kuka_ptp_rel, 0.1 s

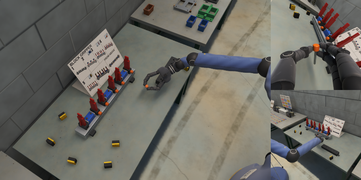R joints 65 59 -81 87 -26 33 113, 887 -271 131, 31 86 -41, 87 -8 49, 13, tips 0 -20 176, 15 18 178, -15 12 178. Torso joints 729. Base. Camera 299 433 1379, 41 -41 -82, -70 -71 0

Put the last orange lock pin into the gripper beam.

PTP_REL {A1 2.27, A2 -1.74, A3 -1.54, A4 1.34, A5 -2.43, A6 -3.27, A7 -4.29}
GRIP(0.0)
